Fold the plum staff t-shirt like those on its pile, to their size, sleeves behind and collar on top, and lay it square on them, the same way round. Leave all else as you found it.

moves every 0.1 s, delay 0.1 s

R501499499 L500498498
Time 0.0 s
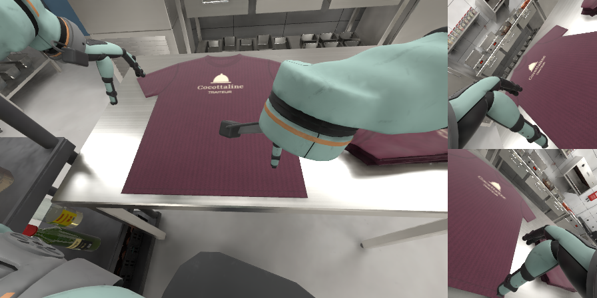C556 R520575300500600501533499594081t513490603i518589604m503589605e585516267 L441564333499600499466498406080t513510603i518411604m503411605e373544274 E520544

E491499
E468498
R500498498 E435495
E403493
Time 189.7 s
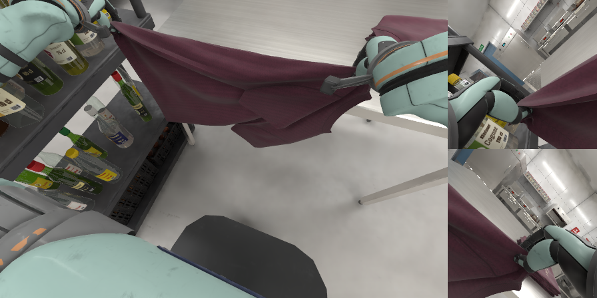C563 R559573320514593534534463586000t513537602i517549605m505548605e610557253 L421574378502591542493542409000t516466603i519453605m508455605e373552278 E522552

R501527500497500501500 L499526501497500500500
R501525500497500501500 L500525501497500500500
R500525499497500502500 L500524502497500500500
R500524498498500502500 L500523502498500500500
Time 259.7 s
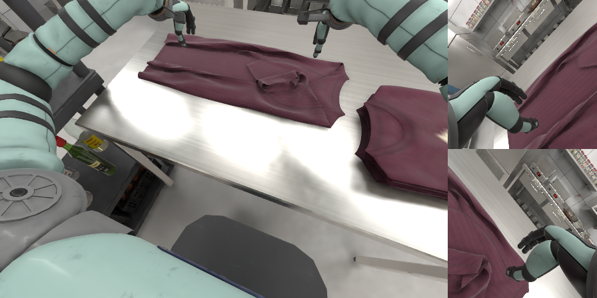C564 R556587364501600505528495596038t513514604i518565606m504564606e584552273 L470582376502600509466510407039t512487604i518435605m503435605e400557309 E522552

R515494494501501499500 L543496482502505499500
R516493493502502499500 L543497482501505499500
R518493493502502500500 L542498481500505499500
R519494493502501500500 L542498480500505499500
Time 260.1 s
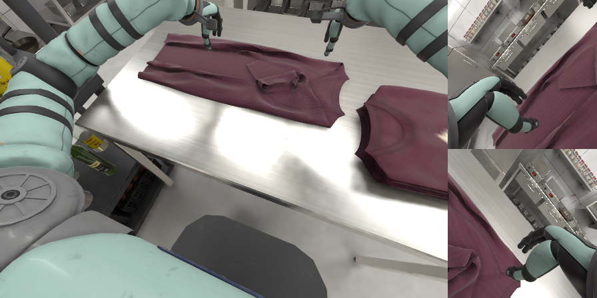C563 R563585362503600507529493595038t513514604i518565606m504565606e589551271 L489581368504599512459513410039t512487604i518435605m503435605e409560314 E522552

R520495493502501499500 L543498481500505500500
R522495494 L544498481500505500500
R524495494501501500500 L544498481501505499500
R524495493502502500500 L543498482501505499500
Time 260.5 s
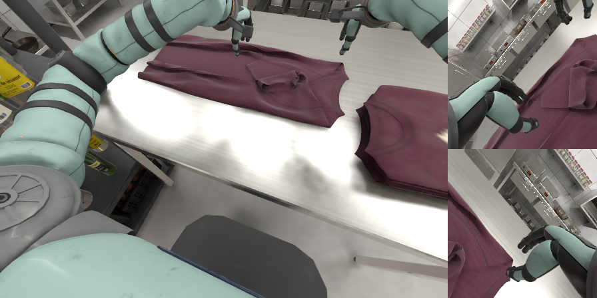C563 R572583360503599509531490595038t513514604i518565606m504565606e595551267 L508581360505599512453513413039t512487604i518435605m503435605e423561319 E522552

R524495493 L541498483500505500500
R525496493502501499500 L541499483500504499500
R525498494502501499500 L539499483501504499500
R525498495 L537499483501505500500
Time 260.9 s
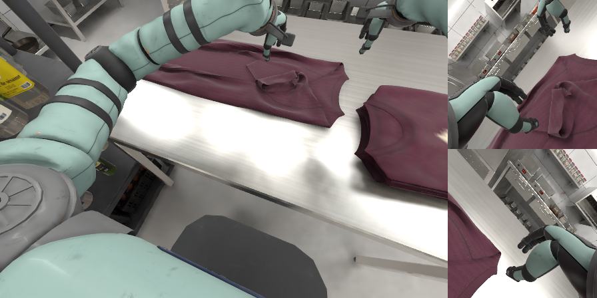C563 R583582358504599512533487594038t513514604i518565606m504565606e602552262 L526581353507599512447514416039t512487604i518435605m503435605e439562322 E522552

R526497494501501499500 L536499484500505499500
R526497493502502499500t500499500i500501500 L535499484501504499500
R525497493 L534499485501504499500
R524497494501501500500 L534499485500504499500
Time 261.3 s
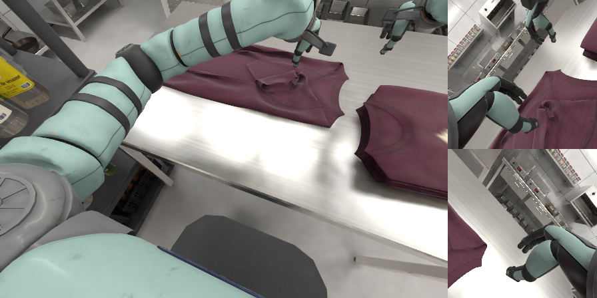C563 R594581356505599514534485593038t513514604i518565606m504565606e606552257 L543582346508599512441514420039t512487604i518435605m503435605e453562321 E522552

R523497494501501500500e507498492 L532499486500503499500
R523498494501501499500e507498492 L530498487501503499500
R523498494501501499500 L527498487501503499500
R522498494501501499500 L525499488501503500500
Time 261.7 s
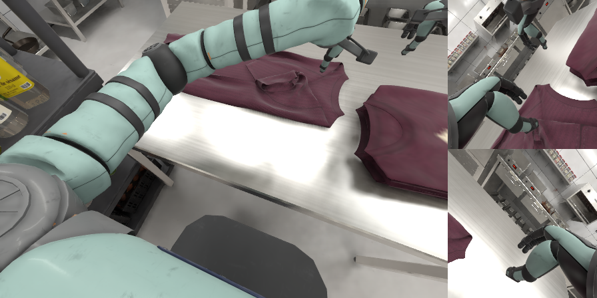C563 R605581354506599516536483592039t512513604i518565606m504565606e610551253 L558582340509599512437515424039t512487604i518435605m503435605e466561319 E522552

R521498495 L523499490501503499500
R518499496501501500500 L520499491500503499500
R510498498 L512498494
hold
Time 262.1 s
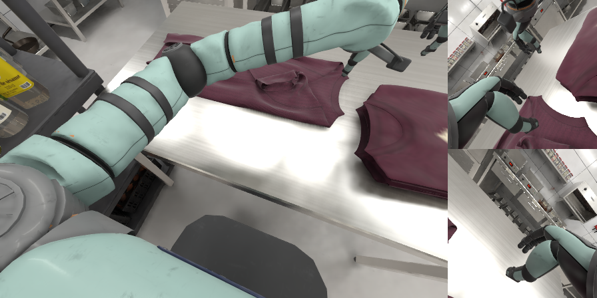C563 R615581352506598517537482591039t512513604i518565606m504565606e613552250 L568582336509599512434515427039t512487604i518435605m503435605e475560315 E522552

hold
hold
hold
hold
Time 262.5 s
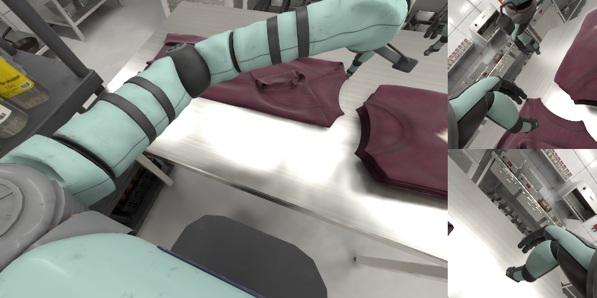C564 R616581352506598517537482591039t512513604i518565606m504565606e613552250 L570582335510599512434515427039t512487604i518435605m503435605e476560315 E522552

L498499500
R497498500
hold
R498498499
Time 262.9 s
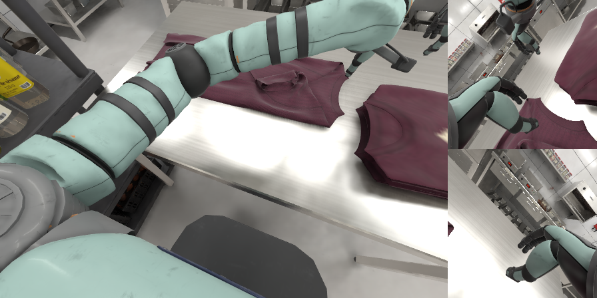C563 R615581352506598517537482591039t512513604i518565606m504565606e613552250 L569582336510599512434515427039t512487604i518435605m503435605e476560315 E522552

hold
hold
B501500502
B502501510
B505502520
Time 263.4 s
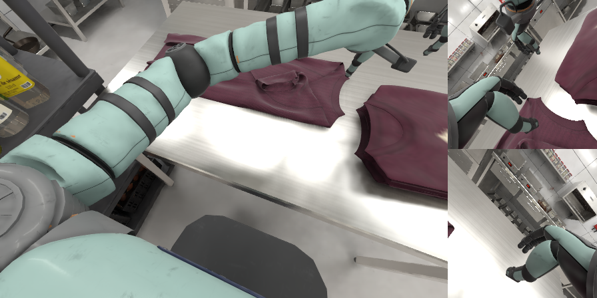C563 R616581352506598517537482591039t512513604i518565606m504565606e613552249 L569582336510599512434515427039t512487604i518435605m503435605e476560315 E522552

B507502530
B509503540
B512505549
B514505556
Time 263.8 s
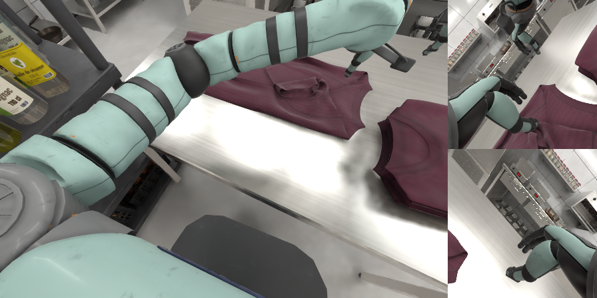C563 R615581352506598517537482591039t512513604i518565606m504565606e613552247 L569582336510599512434515427039t512487604i518435605m503435605e477560315 E522552

B515506563
B516507569
B517507573
B517507576
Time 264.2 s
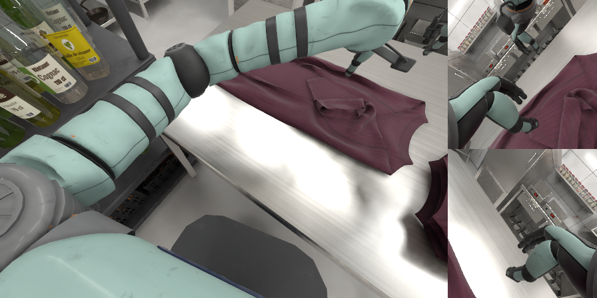C563 R615581352506598517537482591039t512513604i518565606m504565606e613552245 L569582336510599512434515427039t512487604i518435605m503435605e478560314 E522552

B518507578
B518507577
B517507576
B517507573
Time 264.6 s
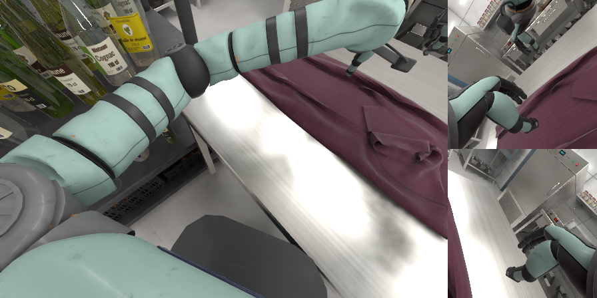C564 R615581352506598517537482591039t512513604i518565606m504565606e614552245 L569582336510599512434515427039t512487604i518435605m503435605e479560314 E522552

B516507569
B515506563
B513505555
B511504547
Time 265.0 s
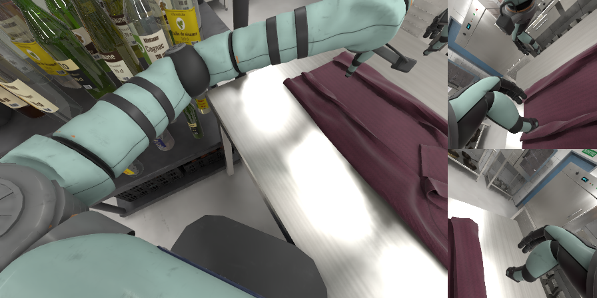C564 R616581352507598517537482591039t512513604i518565606m504565606e614552246 L569582335510599512434515427039t512487604i518435605m503435605e478560314 E522552

B509503539
B507503529
B504502519
B502501509
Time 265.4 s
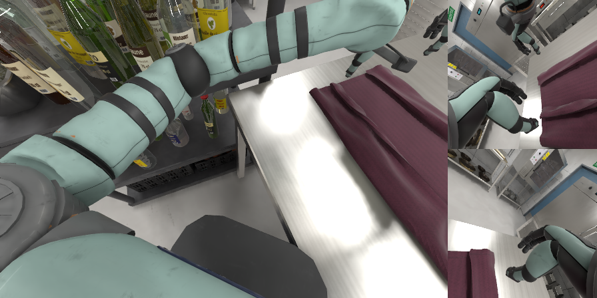C564 R616581352507598517537482591039t512513604i518565606m504565606e613552248 L569582335510599512434515427039t512487604i518435605m503435605e477560314 E522552

hold
hold
hold
hold
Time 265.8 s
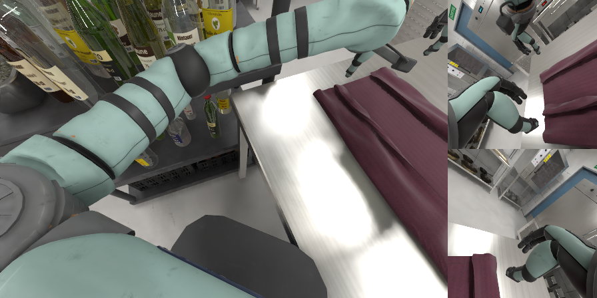C563 R616581352506598517537482591039t512513604i518565606m504565606e613552250 L569582336510599512434515427039t512487604i518435605m503435605e476560315 E522552

hold
hold
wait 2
E487498
E460494
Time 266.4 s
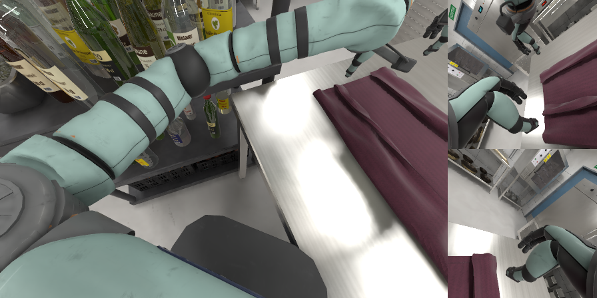C563 R616581352506598517537482591039t512513604i518565606m504565606e613552250 L569582336510599512434515427039t512487604i518435605m503435605e476560315 E522552

E426490
E397487
E380485
E379484
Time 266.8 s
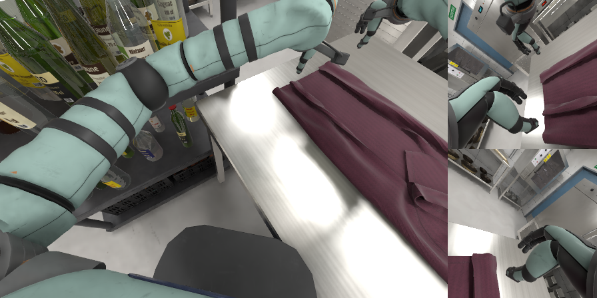C563 R580581377502598518513482598039t512513604i518565606m504565606e603552278 L539583350506599514454515412039t512487604i518435605m503435605e454560306 E507550

E395486
E424490
hold
hold
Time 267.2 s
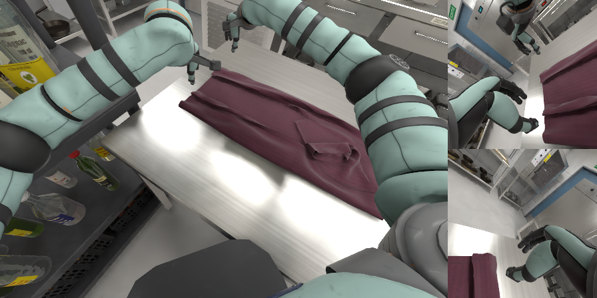C558 R504583397494598517467482593039t512513604i518565606m504565606e569554318 L480584354499599515499515401039t512487604i518435605m503435605e424562277 E480546

hold
hold
hold
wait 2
R498503499499498499500 L498501500499497500500
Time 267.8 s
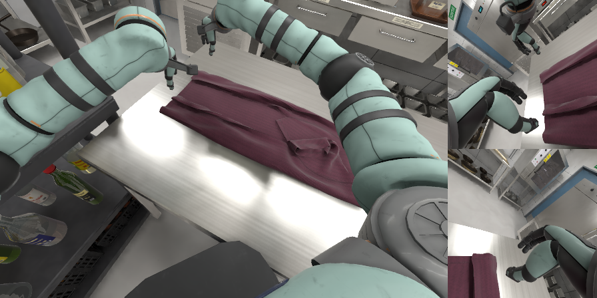C557 R493583397493598517462482591039t512513604i518565606m504565606e563554323 L472585353498599515505515401039t512487604i518435605m503435605e421562272 E476546

R496508501498496499500t500501500i500499500m500499500 L496504502498494499500t500499500
R494512502498495499500 L495507502498493499500i500501500
R493514502498495498500 L495509502498492499500i499500500
R494516502497494498500t500501500i500499500 L495513502497491499500t501495500i500503500m500501500
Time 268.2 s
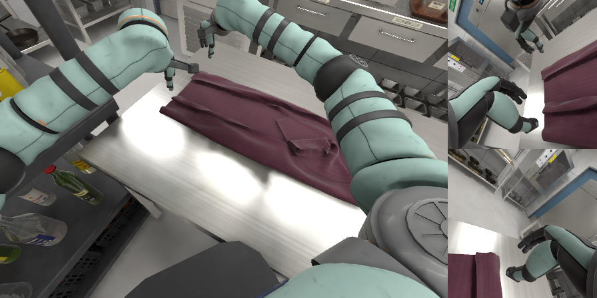C557 R491587398493599514457485589038t512514604i518565606m504565606e561556323 L471587354498599513512513402038t512486604i518435605m503435605e422563272 E476546

R494517501496493498500m500499500 L494516503496490499500t500499500i500502500
R495519500497493498500t500505499i500496499m500497499 L495518503497489499500t500495500i500504500m500502500
R495519500497493498500t500502500i500498500m500498500 L496519502497489500500t500501500i500501500
R496519500497493497500t500504500i500497500m500498500 L496520501497489500500t500497500i500502500
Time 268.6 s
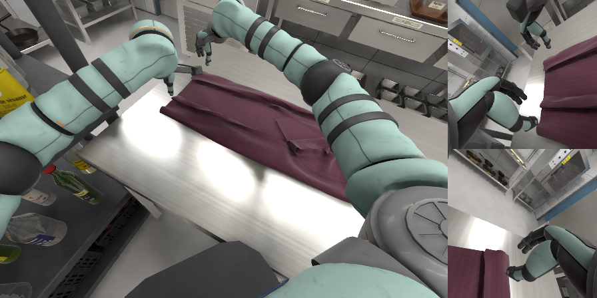C557 R489596399495600508448491585035t513515604i518563605m504563606e555559323 L469595356499600507528507404034t513484604i518437605m503436605e427565273 E476546

R496519500497494498500t500499500i500501500m499500500 L496520500497490499500t500501500i500499500
R497518500498496498500t500499500 L497521499497492499500
R498516499498498498500i500501500m500501500 L498521499497494499500
R499514499499498499500 L499519499498496499500
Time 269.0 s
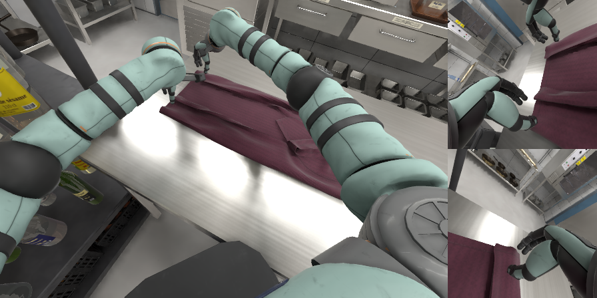C557 R488605400498600503440497580033t513517604i518562605m503562605e548562322 L467605357499600502542502409033t513483604i518438605m503437605e432568273 E476546

R499511499499498499500 L499517499499497499500
R499505498 L499509499499498499500
L499501498
hold
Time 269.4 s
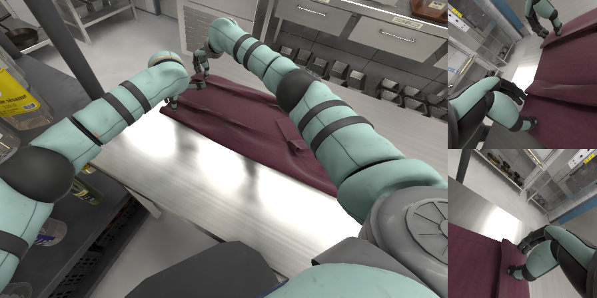C557 R487611400499600500438500578034t513516604i518562605m504563605e543563321 L467612357501600499546498411033t513483604i518437605m503437605e435570273 E476546

R501497497
hold
hold
R500499497 L499499498
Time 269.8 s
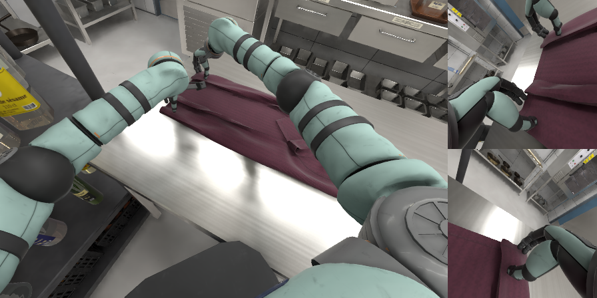C557 R487611400500600500438499578034t513516604i518562605m504563605e544563322 L467612357501600499546498411033t513483604i518437605m503437605e435570273 E476546

R500500496 L500501498
R500501496 L500502498
R501501497 L500502497
R501502497 L500501497
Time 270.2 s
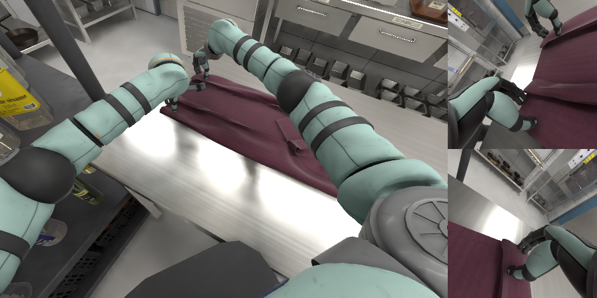C557 R487612400500600500438499578034t513516604i518562605m504563605e544564322 L467613357501600499546498411033t513483604i518437605m503437605e435571273 E476546

R501502497 L500501498
R501502497 L500502497
R501502497 L500502497
R501501497 L499501498
